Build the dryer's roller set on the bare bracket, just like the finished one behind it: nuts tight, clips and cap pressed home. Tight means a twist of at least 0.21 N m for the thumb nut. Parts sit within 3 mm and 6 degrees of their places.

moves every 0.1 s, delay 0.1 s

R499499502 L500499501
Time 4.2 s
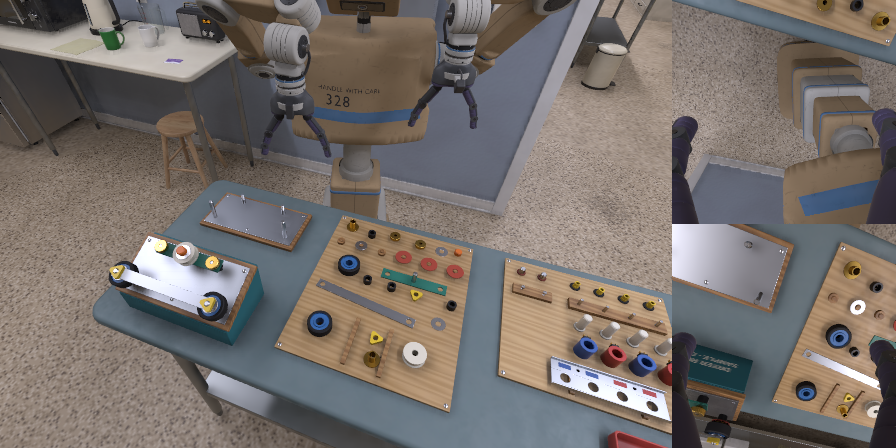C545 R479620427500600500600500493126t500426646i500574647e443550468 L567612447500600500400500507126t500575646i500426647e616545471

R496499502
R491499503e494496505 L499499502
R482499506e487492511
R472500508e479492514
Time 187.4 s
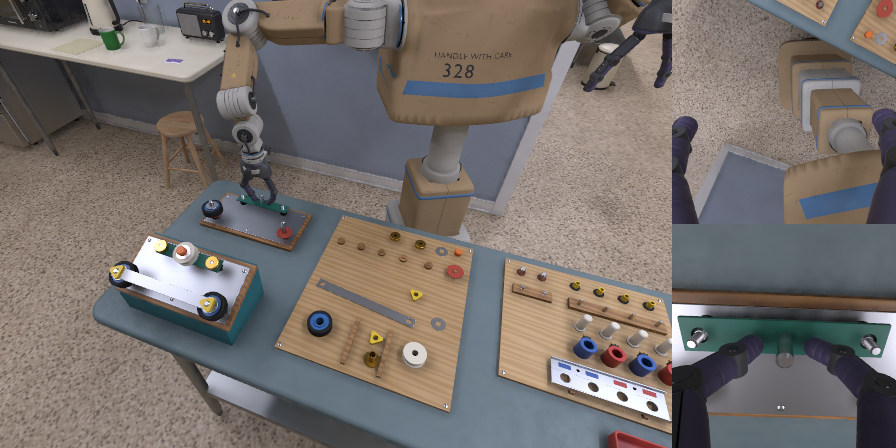C545 R447679452500600500593500464030t500476646i500523647e448572492 L646577423500600500401500489126t500575646i500426647e690510455

R501489502
R501484502
R501481501
R501481501
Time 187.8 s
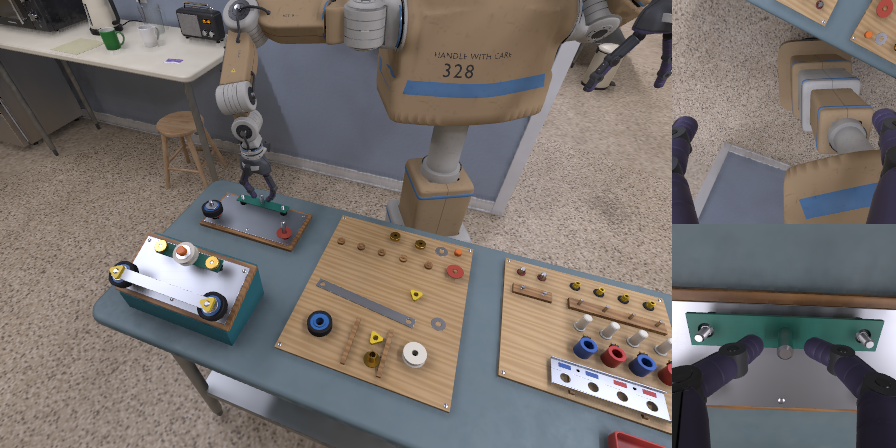C545 R447673452500600500593500464030t500476646i500523647e449570495 L646577423500600500401500489126t500575646i500426647e690510455

R502483500
R501487500
hold
hold
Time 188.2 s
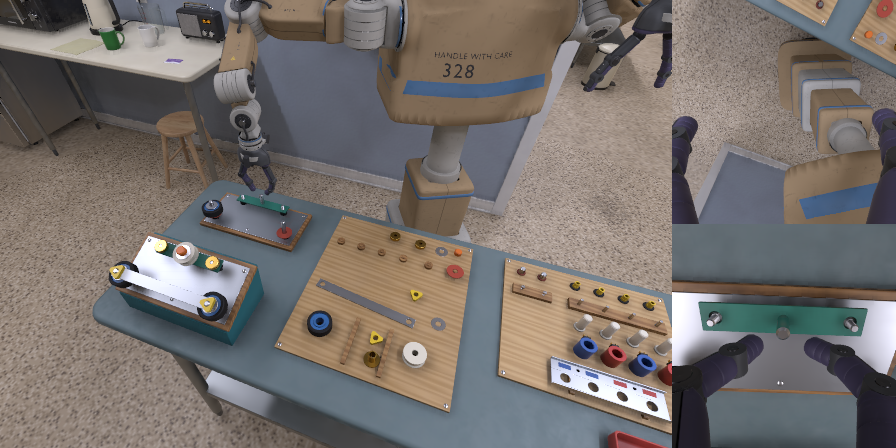C545 R447669452500600500593500464030t500476646i500523647e449568496 L646577423500600500401500489126t500575646i500426647e690510455

hold
Rt500498501i500503501
Rt500485504i500515504
Rt500469504i500533504
Rt500456499i500542500
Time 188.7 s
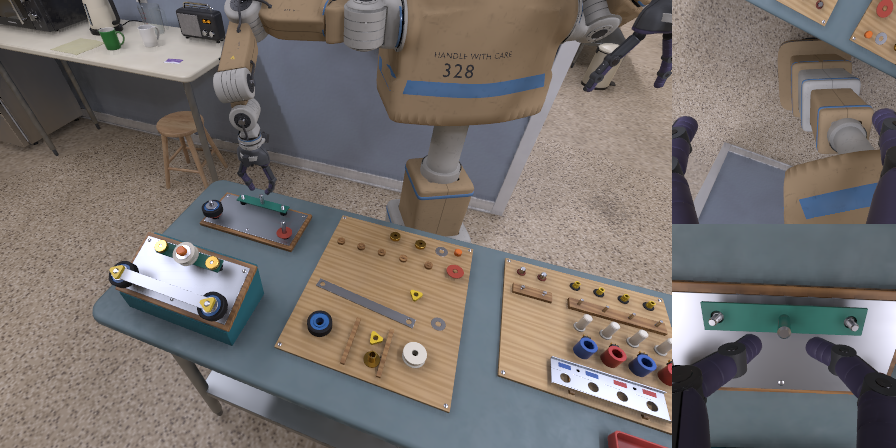C545 R447669452500600500593500464059t500462650i500537651e449568496 L646577423500600500401500489126t500575646i500426647e690510455

Rt500463496i500537496
Rt500479495
hold
hold
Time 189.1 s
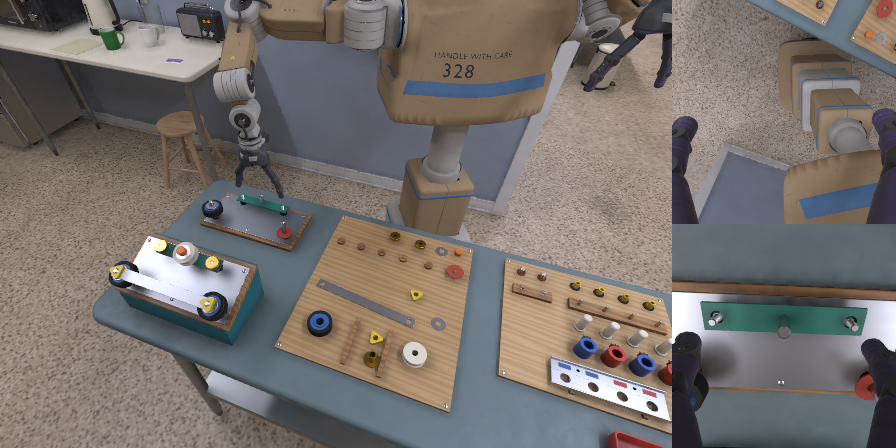C545 R447669452500600500593500464126t500426647i500572648e449568496 L646577423500600500401500489126t500575646i500426647e690510455

Rt500499500
R502498501t500504500i500496499
R504496500500499500500t500513500i500488499
R508494499i500489500
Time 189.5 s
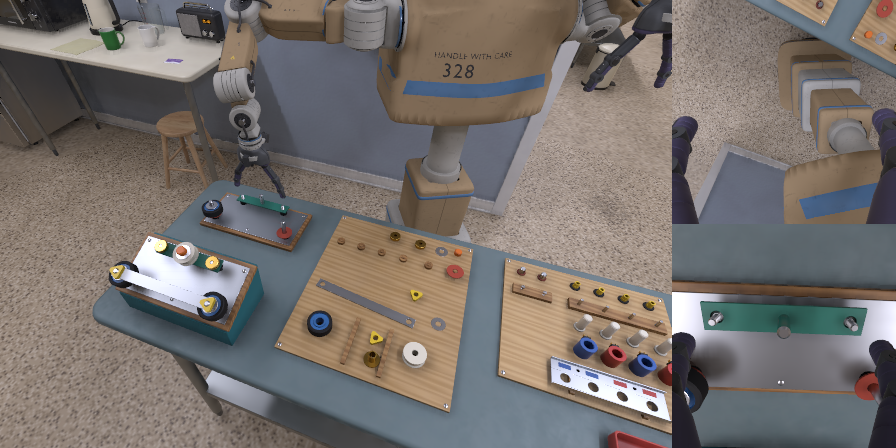C545 R448668452500600500594500465120t500431646i500568647e449568496 L646577423500600500401500489126t500575646i500426647e690510455

R513491498500498500500t500510500i500489500
R518490497500497500500t500507500i500488500
R524491494500496500500t500505500i500489500e498502494
R530493491500495500500t500505500i500489500
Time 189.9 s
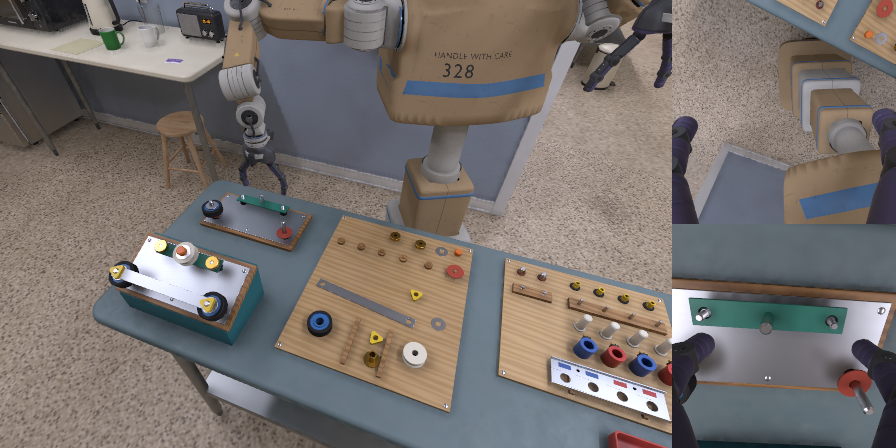C545 R455665450499600500595501468094t500443646i500553647e449568495 L646577423500600500401500489126t500575646i500426647e690510455

R536495488500494500500t500506500i500488500
R540497486500493499500t500507500i500488500
R542497486500493499500t500508500i500488500
R543497487500494499500t500508500i500488500
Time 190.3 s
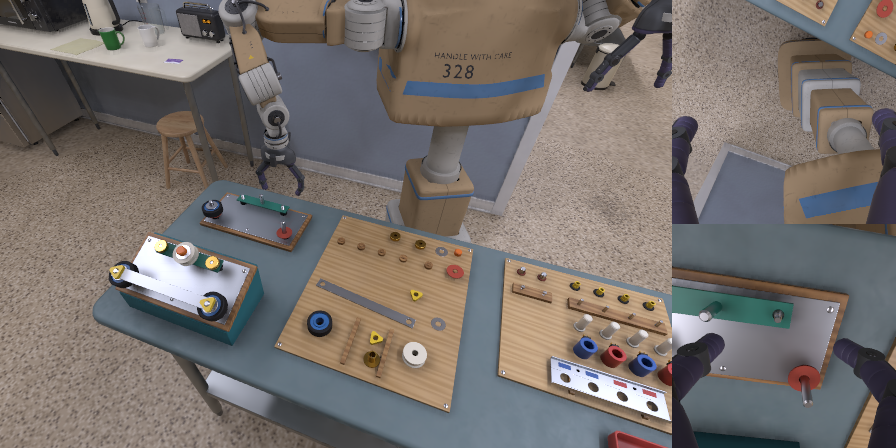C545 R470664444499600500597500477076t500449646i500542647e447569482 L646577423500600500401500489126t500575646i500426647e690510455

R542498488500494500500t500508500i500490500
R543499489500493500500t500508500i500495500
R543500489500493499500t500508500i500496500
R543500489500494499500t500511500i500498500e517503438
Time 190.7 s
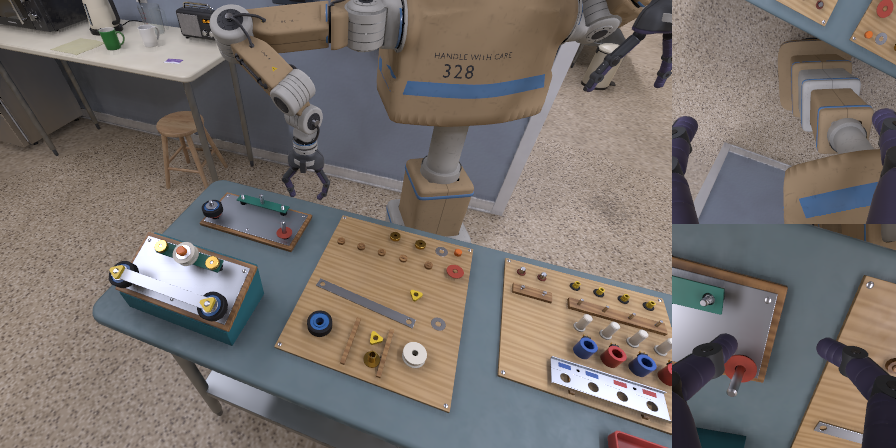C545 R490664438499600500599501488054t500461646i500532647e448570458 L646577423500600500401500489126t500575646i500426647e690510455

R542501489500494499500t500502500i500493499
R542502488500493500500t500503500i500499500
R542503488500493500500t500504499i500496499e537505442
R541503488500494499500t500509498i500492498 Le499501500
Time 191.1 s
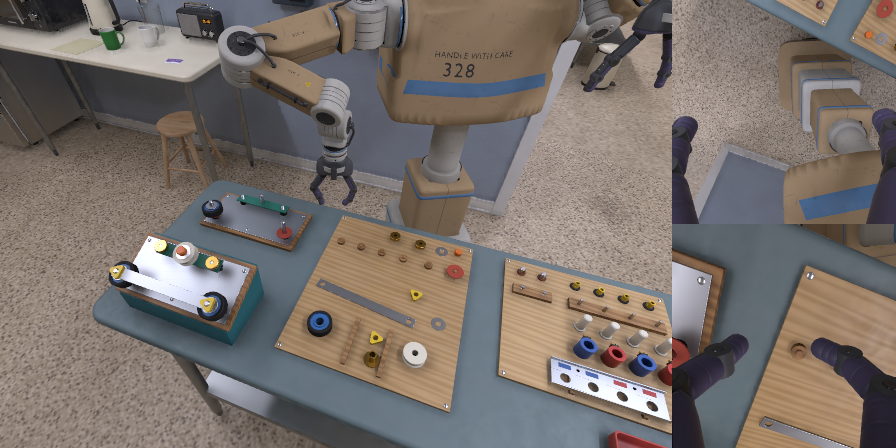C545 R508666432499600500600501498045t500466646i500528646e462572430 L646577423500600500401500489126t500575646i500426647e690509455

R541505489500494499500t500503500i500502500
R541507489500493500500e546507461
R542507489499493500500
R542509489500493499500
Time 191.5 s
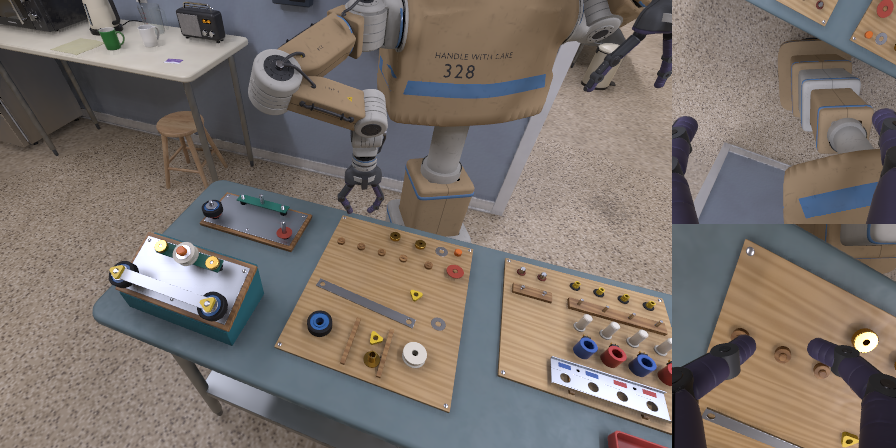C545 R524668427499600500600501507041t500470646i500528646e481576413 L646577423500600500401500489126t500575646i500426647e690510455

R538512491500494499500
R532515494499495500500
R525515496499495500500
R520513497500496499500
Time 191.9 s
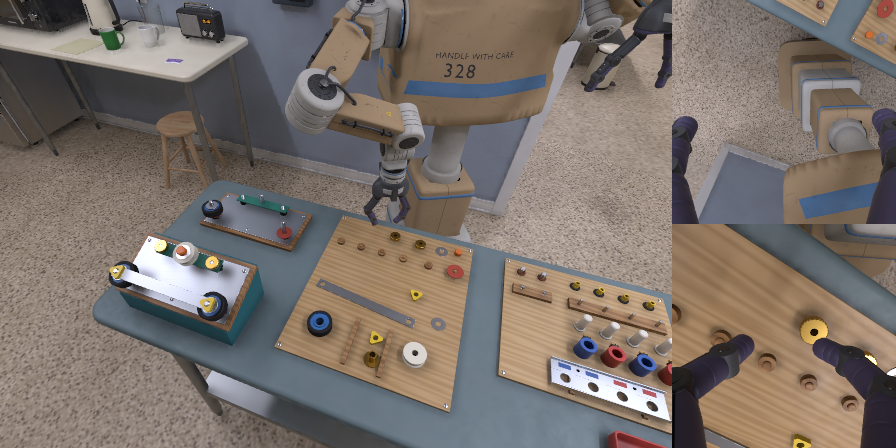C545 R539675423499600500599501515043t500469646i500529646e497582407 L646577423500600500401500489126t500575646i500426647e690510455

R513509498500498499500
R508506499499498499500
R505503500
R501500501500500500500
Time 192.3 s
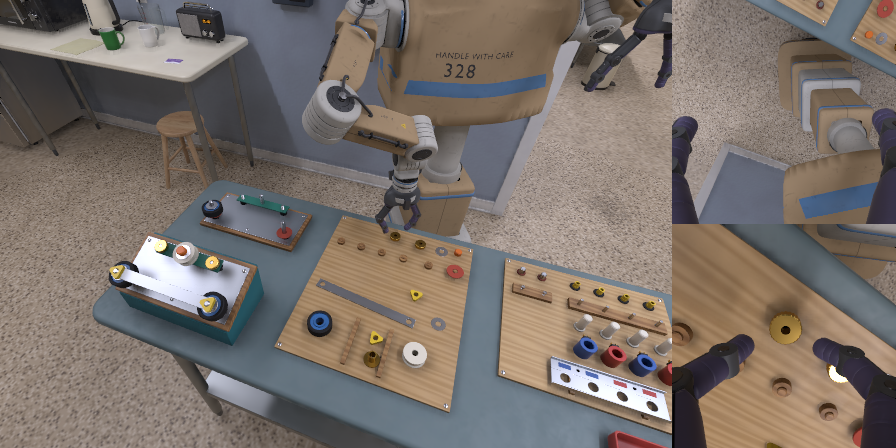C545 R545679421500600500598500519043t500469646i500529646e501585407 L646577423500600500401500489126t500575646i500426647e690510455

hold
hold
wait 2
R499499501
hold
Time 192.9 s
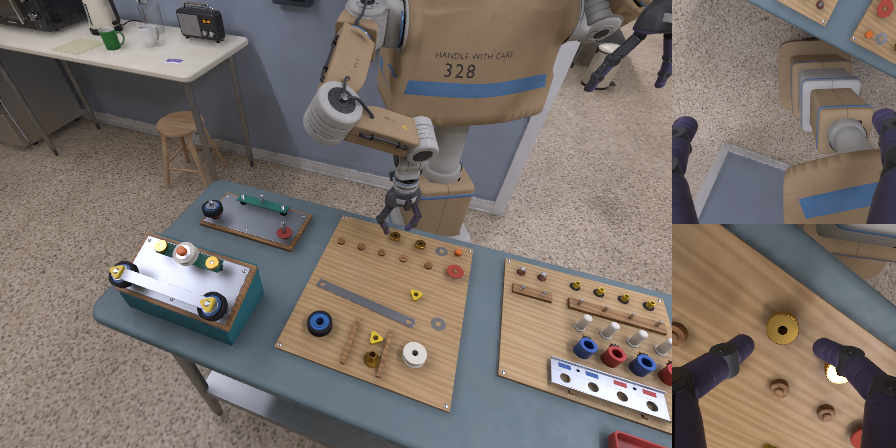C545 R545679421500600500598500519043t500469646i500529646e500585407 L646577423500600500401500489126t500575646i500426647e690510455

R499499501
hold
hold
R499502502
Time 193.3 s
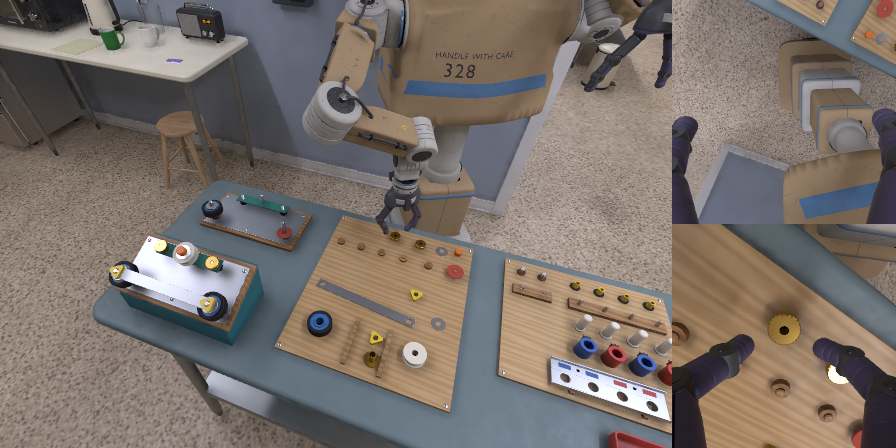C545 R545679421500600500598500519043t500469646i500529646e500585407 L646577423500600500401500489126t500575646i500426647e690510455

R499505502
R500507502
R500509502
R500510501e502505501
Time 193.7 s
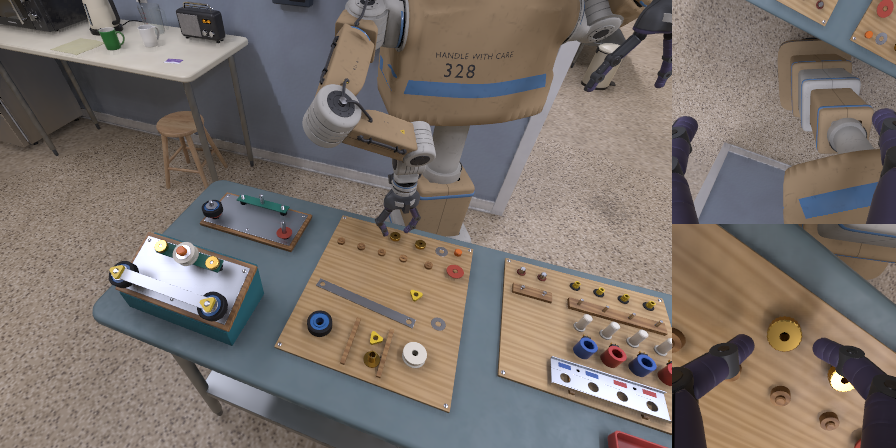C545 R544683422500600500598500519043t500469646i500529646e500587407 L646577423500600500401500489126t500575646i500426647e690510455

R500510501
R500508501
R500505501
hold
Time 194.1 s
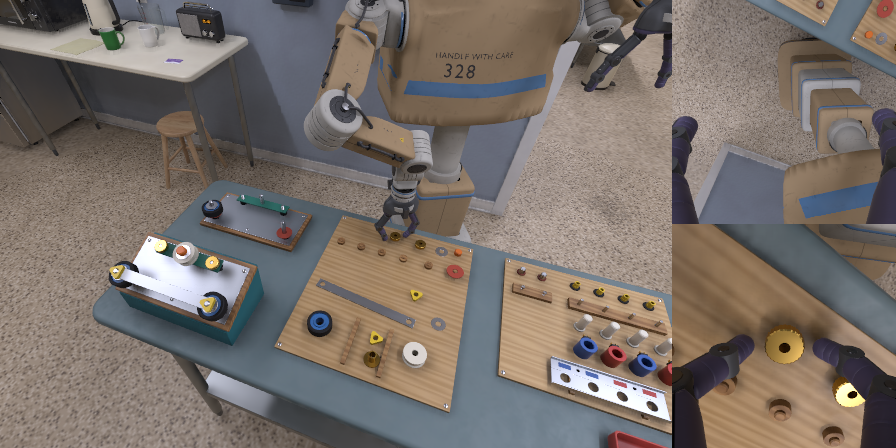C545 R544687422500600500598500519043t500469646i500529646e501589408 L646577423500600500401500489126t500575646i500426647e690510455

hold
Rt500505500i500496500
hold
Rt500505500i500495500
Rt500505500i500496500
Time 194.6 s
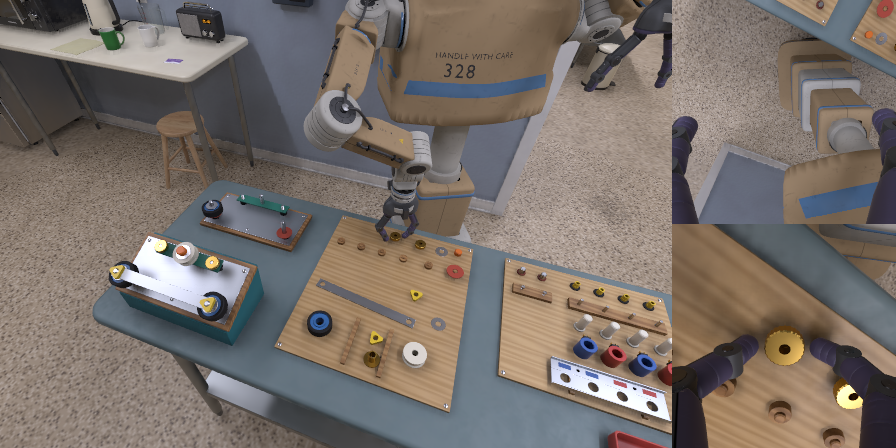C545 R544687422500600500598500519035t500474646i500526646e501589408 L646577423500600500401500489126t500575646i500426647e690510455

Rt500505500i500496500
Rt500505500i500496500
Rt500505500i500496500
Rt500505500i500496500
R500498501t500502499i500498499
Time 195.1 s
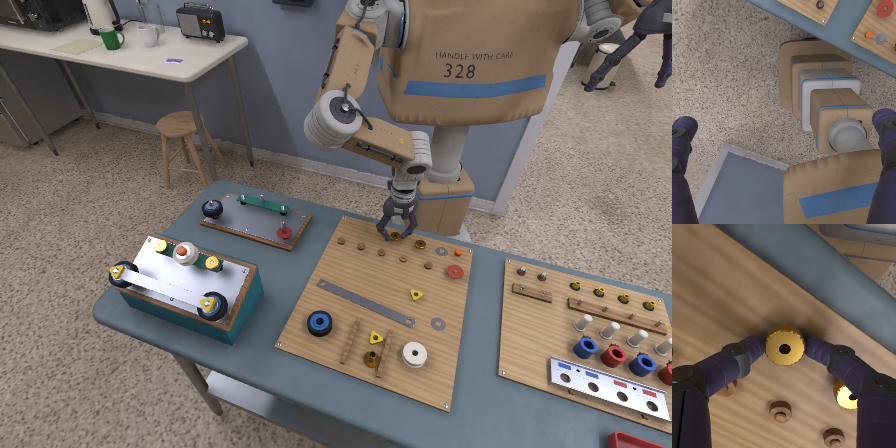C545 R544687422500600500598500519027t500479646i500522647e501589408 L646577423500600500401500489126t500575646i500426647e690510455

R501495501t500506498i500492498
R500490501t500509496i500485495
R500485501t500511496i500483494
R498482502t500511496i500483494
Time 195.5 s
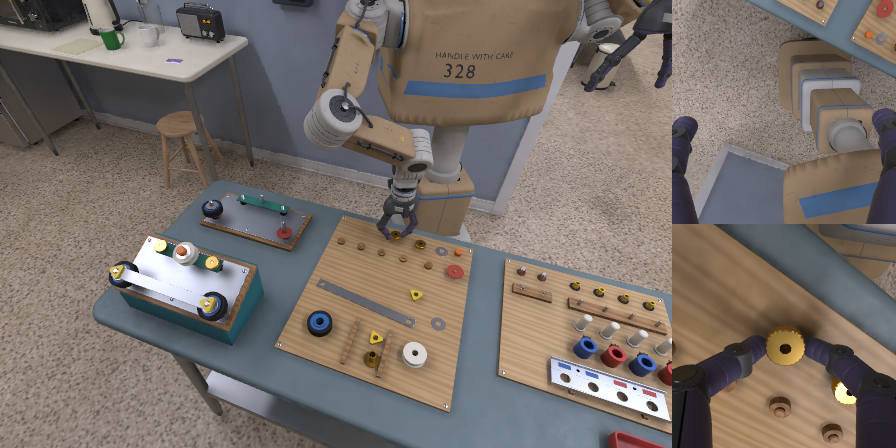C545 R545683421500600500598500519024t500481646i500521646e500587407 L646577423500600500401500489126t500575646i500426647e690510455

R495479503
R489477504500501500500
R483476506500502500500
R476478508500504500500
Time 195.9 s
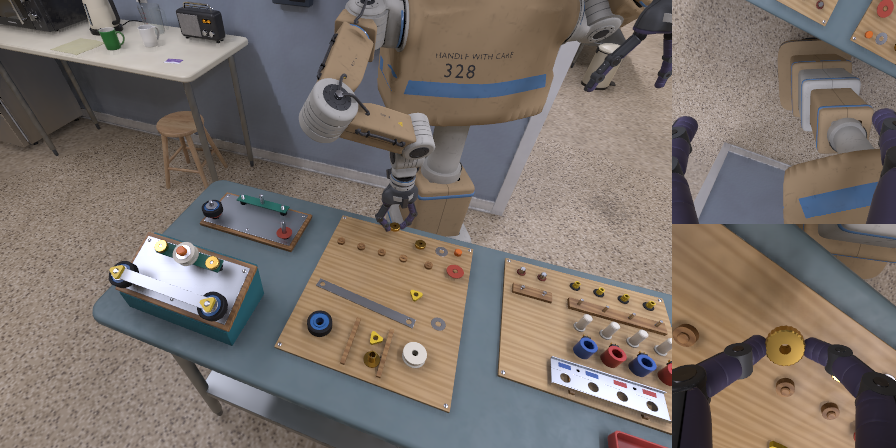C545 R540674423500600500598500517023t500481646i500521646e495581407 L646577423500600500401500489126t500575646i500426647e690510455

R470481510500507500500
R466484511500509501500e466485513
R464488512500509501500
R463491513501508501500
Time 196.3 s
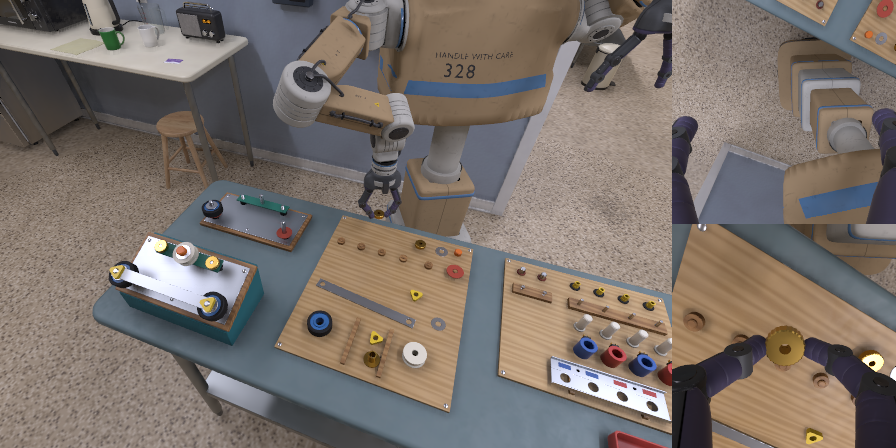C545 R528667427500600499600500507023t500481646i500521646e480575414 L646577423500600500401500489126t500575646i500426647e690509455

R462493513501508500500
R461494513500508500500
R461495513500508501500e460490542
R460496514500509501500e464486546 Le498501500
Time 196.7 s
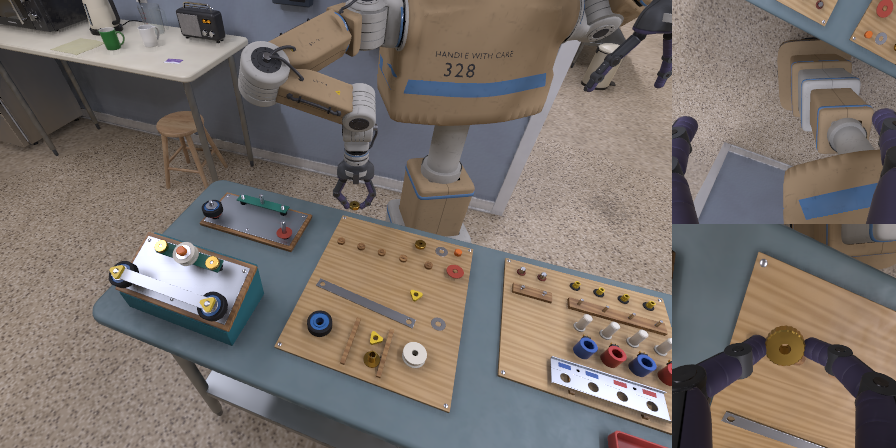C545 R510665432500600500600500495023t500481646i500521646e461571431 L646577423500600500401500489126t500575646i500426647e690509455

R462496513500509500500
R464497514500508500500
R463498514500508501500
R462499513500509501500
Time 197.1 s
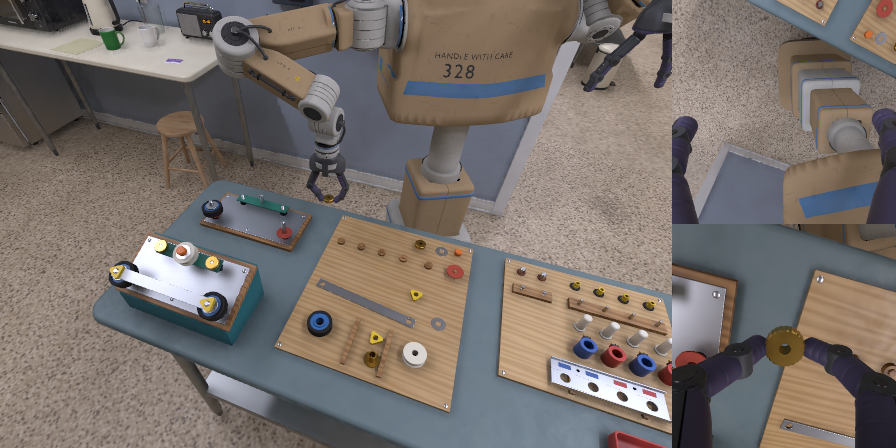C545 R491664439500600500598500480023t500481646i500520646e448570458 L646577423500600500401500489126t500575646i500426647e690510456

R462499513500509501500
R461499515500509501500
R461499514500508501500
R462499513500508501500
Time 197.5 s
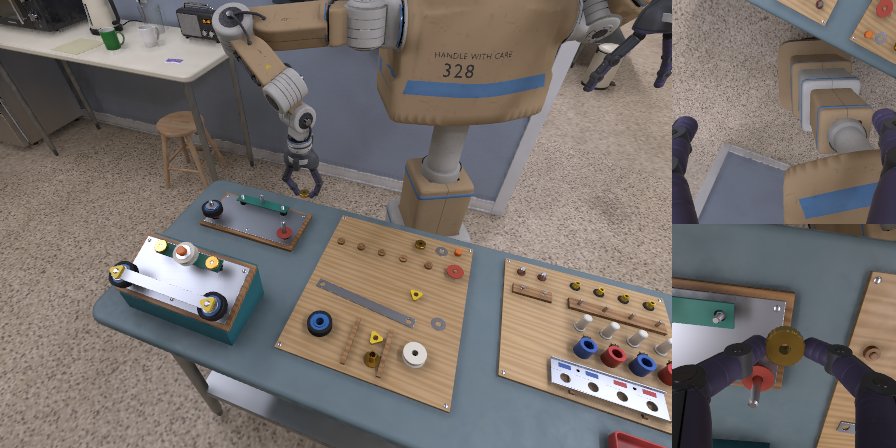C545 R476664444500600500595500468023t500481646i500520646e447570483 L646577423500600500401500489126t500575646i500426647e690510455

R463499513500509501500e505494531
R463498512499509501500 Le499500499
R463498512499508501500e505492521
R463499514500508501500 Le498503502
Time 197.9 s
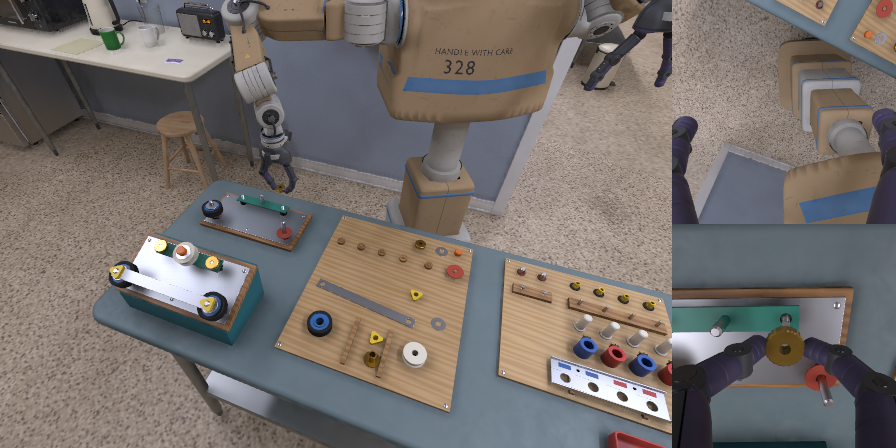C545 R457665450500600500589499455023t500481646i500520646e449569496 L646577423500600500401500489126t500575646i500426647e690509455

R462500514500509501500e503493511
R464503514500508501500
R467504512500506501500
R472507510500504501500
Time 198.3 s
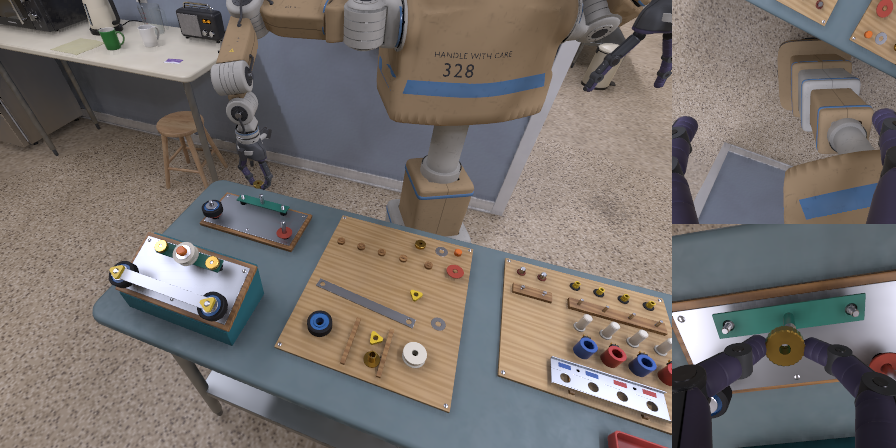C545 R441666455500600500584500445023t500481646i500520646e450567499 L646577423500600500401500489126t500575646i500426647e690510455

R477510509
R482511507
R489512505
R493511504
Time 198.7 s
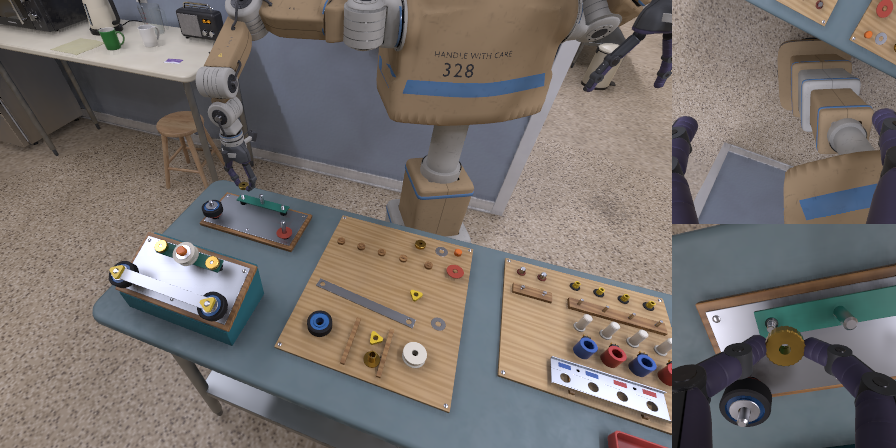C545 R433671458500600500583500444023t500481646i500520646e450568497 L646577423500600500401500489126t500575646i500426647e690510455

R497508502e499507497
R499504502
R500501502
hold
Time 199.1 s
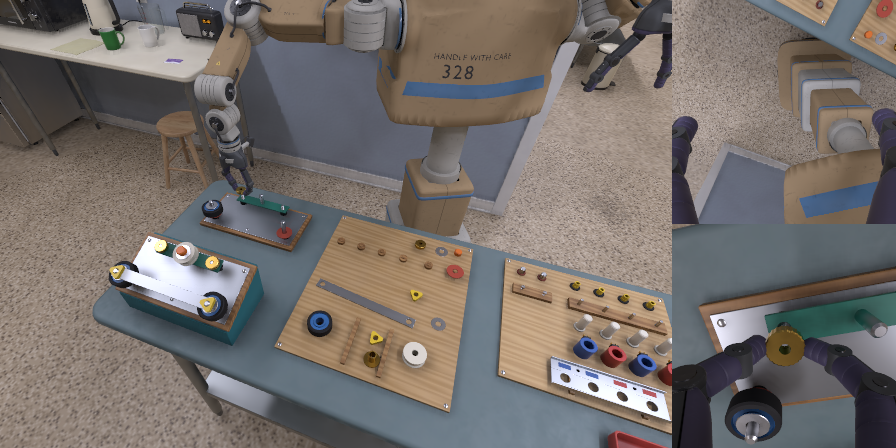C545 R431675459500600500583500444023t500481646i500520646e449570496 L646577423500600500401500489126t500575646i500426647e690510456

hold
hold
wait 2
R502498501
R503498501
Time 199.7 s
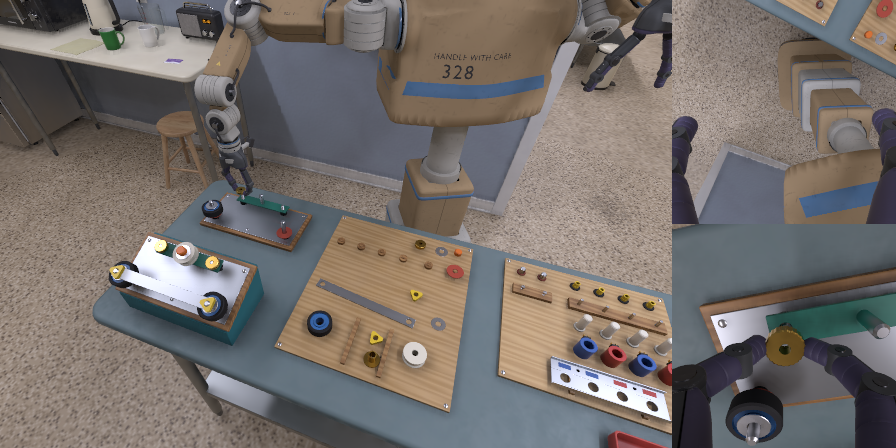C545 R431675458499600500583500444023t500481646i500520646e449570496 L646577423500600500401500489126t500575646i500426647e690510456

hold
hold
hold
R500499502
hold
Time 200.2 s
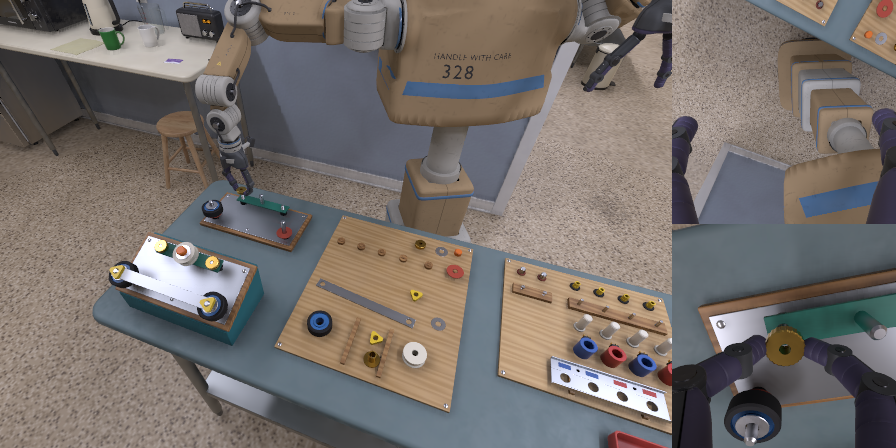C545 R431675459499600500583500444023t500481646i500520646e449570496 L646577423500600500401500489126t500575646i500426647e690510456

R500500501
R501501501
R501500501
R501500501
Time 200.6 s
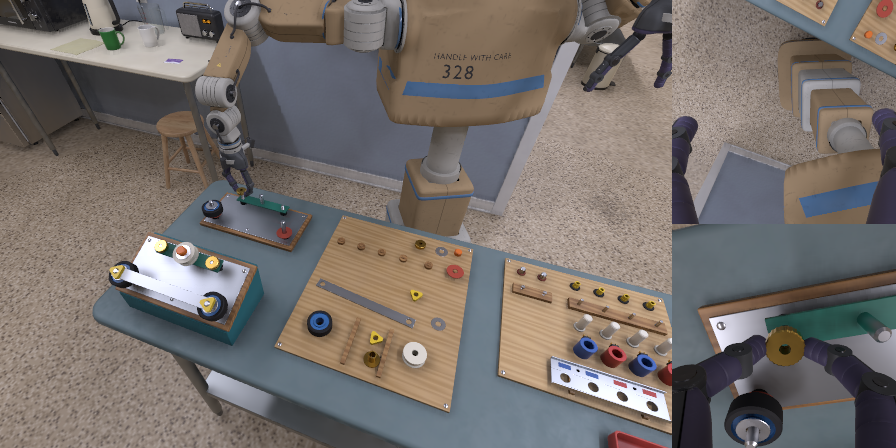C545 R431676459499600500583500444023t500481646i500520646e449570496 L646577423500600500401500489126t500575646i500426647e690510456

R501500501
R501500501
R501500501
R501501501
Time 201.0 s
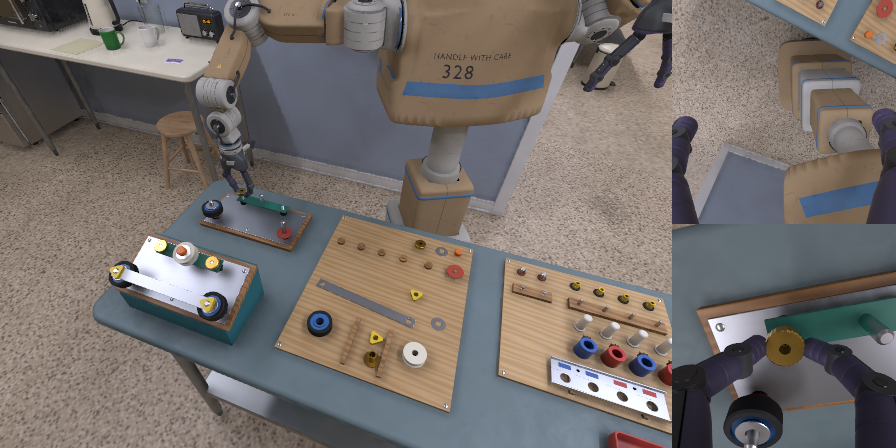C545 R431677459499600500583500444023t500481646i500520646e449570495 L646577423500600500401500489126t500575646i500426647e690510456

hold
R500500500
R500501501
R501501501
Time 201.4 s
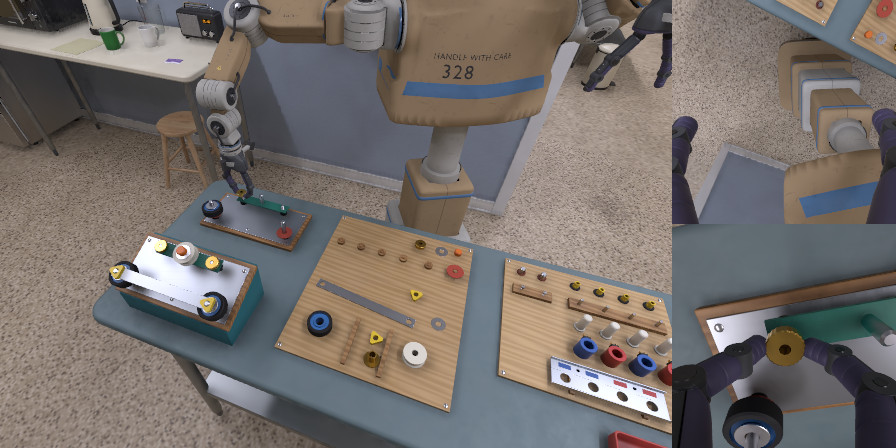C545 R431678459500600500583500444023t500481646i500520646e449571495 L646577423500600500401500489126t500575646i500426647e690510456

R501500501
R501500501
hold
hold
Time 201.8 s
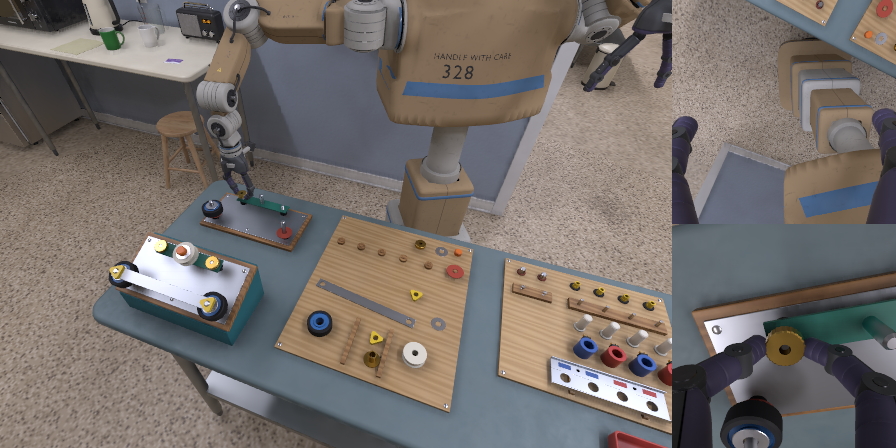C545 R431679459499600500583500444023t500481646i500520646e449571494 L646577423500600500401500489126t500575646i500426647e690510456

hold
hold
R501499502
R500500501
R500500501
R501498501
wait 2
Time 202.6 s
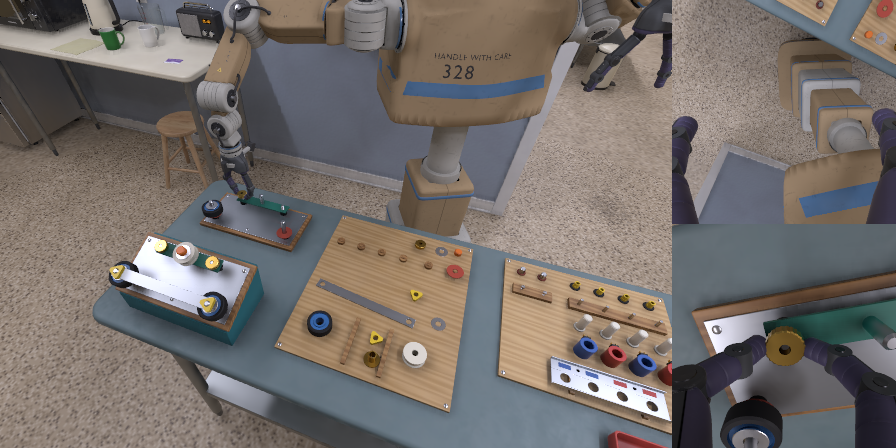C545 R431679458500600500583500444023t500481646i500520646e449571494 L646577423500600500401500489126t500575646i500426647e690510456

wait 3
R500499501i500485495
Rt500509497i500487496
Ri500488496
Rt500508497
Rt500508498i500489497
Rt500507498
Ri500489497
hold
hold
R501498501i500490497
hold
hold
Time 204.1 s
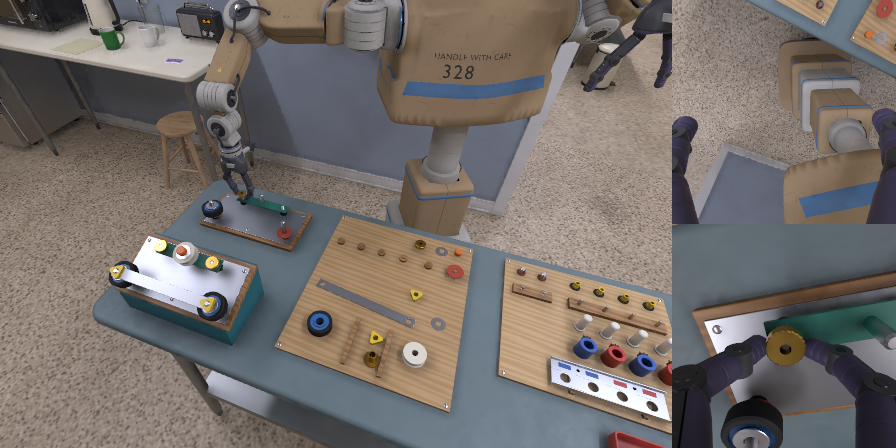C545 R431679459499600500583500444024t500481646i500521646e449571494 L646577423500600500401500489126t500575646i500426647e690510456

hold
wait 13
R501499501500502500500
R501499501500508500500
R501498501500513500500
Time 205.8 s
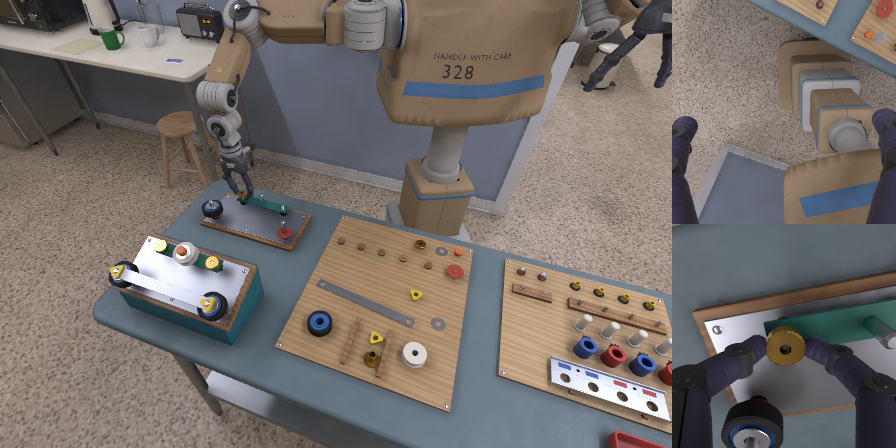C545 R431679459500600500581500442024t500480646i500521646e449571494 L646577423500600500401500489126t500575646i500426647e690510456

R501499501500515500500
R501499501500516500500
R501498501500516500500
R501498501500515500500
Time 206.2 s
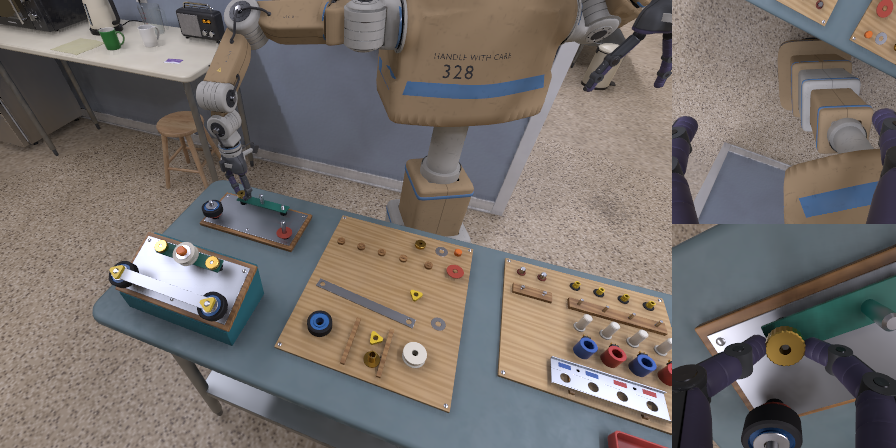C545 R431679459500600500565500424024t500480646i500521646e449572495 L646577423500600500401500489126t500575646i500426647e690510456

R501499501500515500500
R501499501500515500500
R501498501500515500500
R501498501500515500500
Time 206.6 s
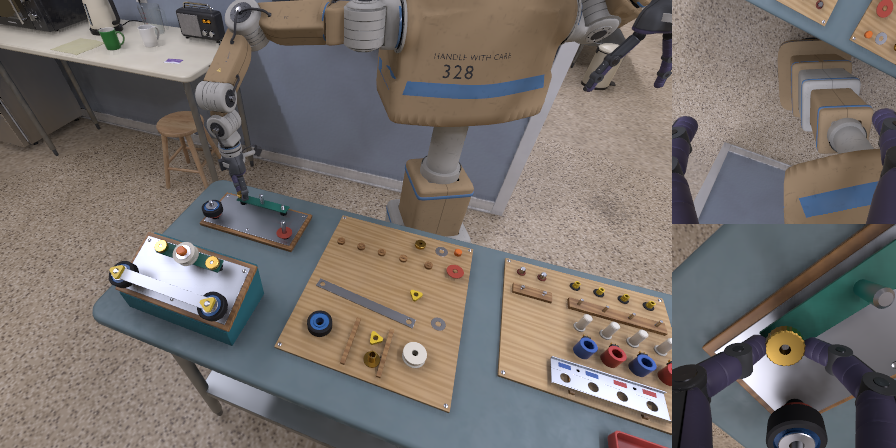C545 R431679459500600500543500410024t500480646i500521646e449573495 L646577423500600500401500489126t500575646i500426647e690510456

R501499501499515500500
R501499501499515500500
R501498501500515500500
R501499500500515500500
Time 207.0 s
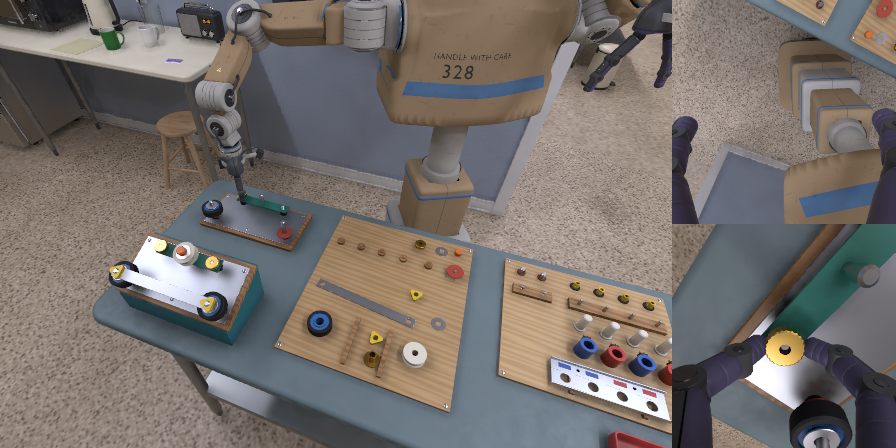C545 R431679459500600500522500402024t500480646i500521646e450574496 L646577423500600500401500489126t500575646i500426647e690510456

R501499500500515500500
R501498501500515500500
R501498501500515501500
R501499501500512501500
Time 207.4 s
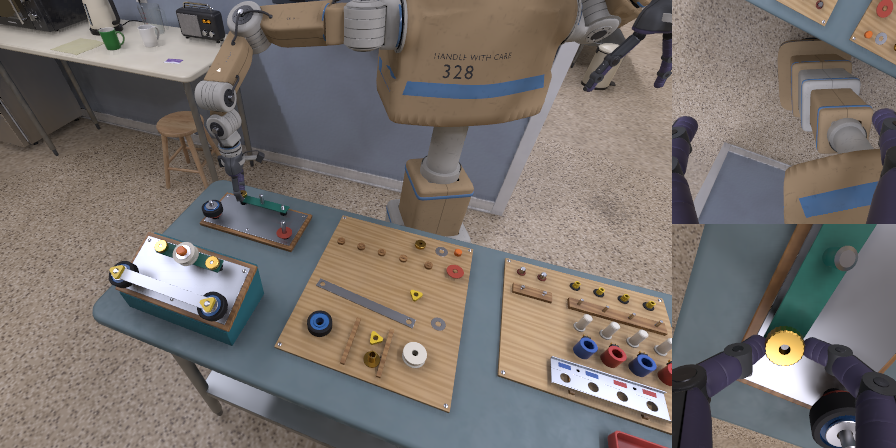C545 R431679459500600500498500400024t500480646i500521646e450575497 L646577423500600500401500489126t500575646i500426647e690510456

R501499501500506500500
hold
hold
R500498500500506500500
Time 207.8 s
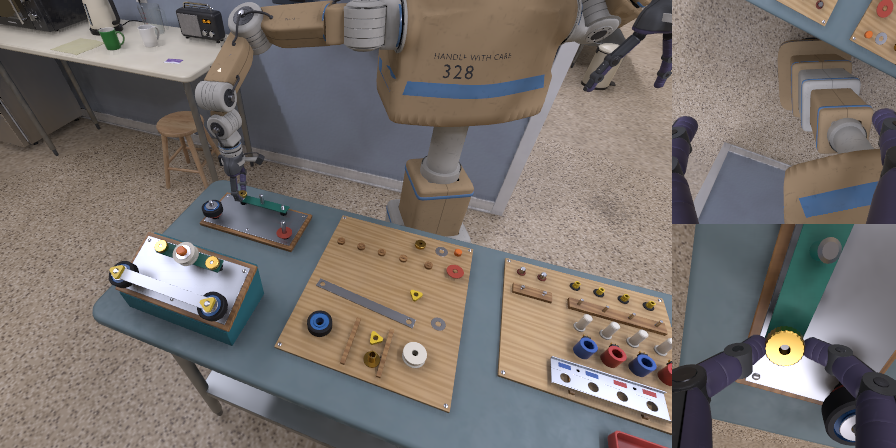C545 R432679459500600500493500400024t500480646i500521646e450576497 L646577423500600500401500489126t500575646i500426647e690510456

R501498501500519500500
R501499501499529500500
R501499501500534500500
R501498501500535500500
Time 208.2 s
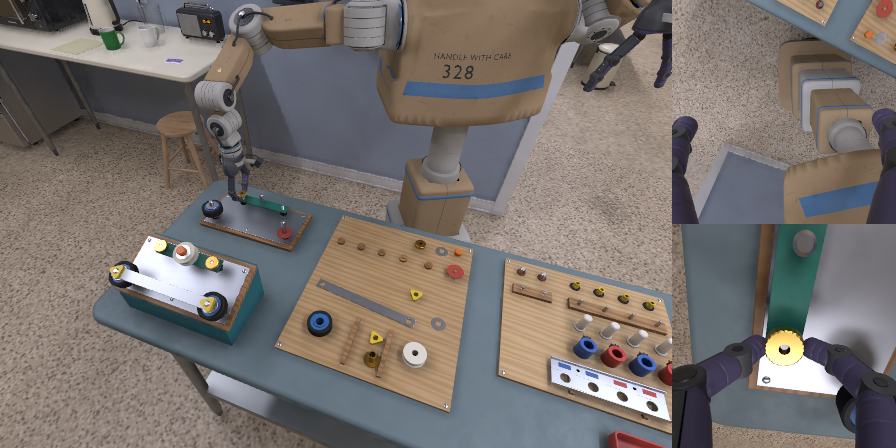C545 R432679459500600500456500410024t500480646i500521646e451578498 L646577423500600500401500489126t500575646i500426647e690510456

R501498501500534501500
R501499501500534501500
R501499500500535500500
R501499500500534500500
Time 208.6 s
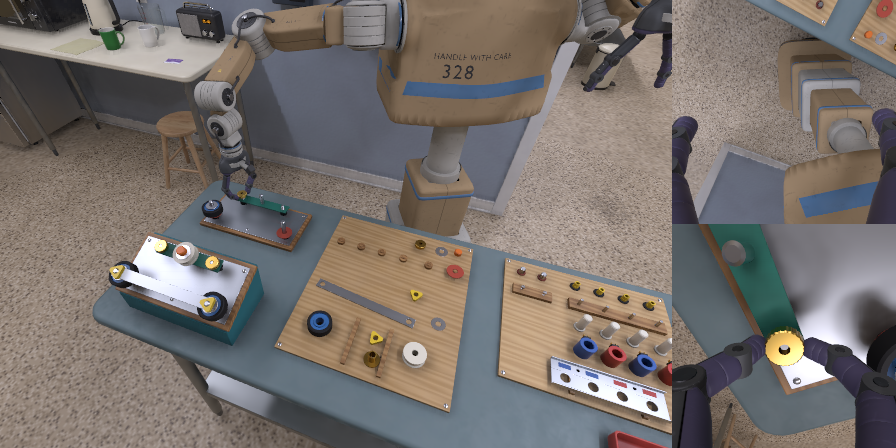C545 R432679459500600501417500445024t500480646i500521646e452581499 L646577423500600500401500489126t500575646i500426647e690510456

R501499501499534500500
R501498501499533500500
R501498501500534500500
R501499500500529500500
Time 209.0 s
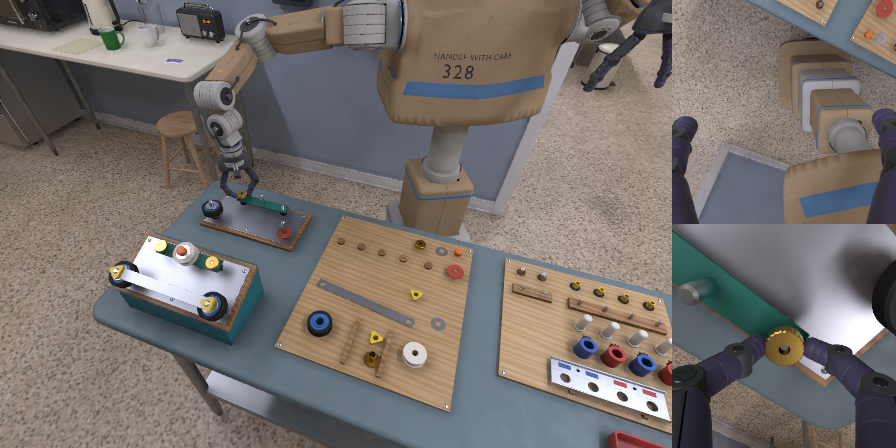C545 R432679458500600500401500487024t500480646i500521646e453584500 L646577423500600500401500489126t500575646i500426647e690510456

R501499500500516500500
hold
hold
R501498501500500500500t500506498i500493498
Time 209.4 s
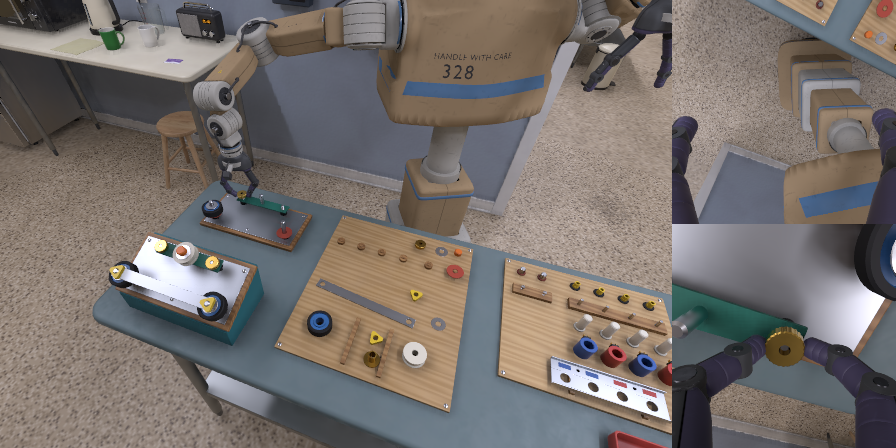C545 R432679458500600500400500508024t500480646i500521646e453585500 L646577423500600500401500489126t500575646i500426647e690510456

Rt500503499i500497499
Rt500499500i500501500
Rt500497500i500503500
Rt500496500i500504500
hold
Rt500497500i500501500
